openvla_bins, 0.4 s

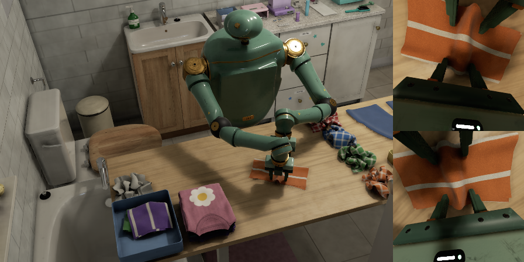R 345 195 1705, 12 65 75, 97 10 -24, 48. L 367 141 1771, 0 92 40, -97 -10 23, 49. Base. Camera 1243, -7 -78 -62

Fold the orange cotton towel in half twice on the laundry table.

128 128 128 128 128 128 89 128 128 128 129 128 128 91 128 128 128
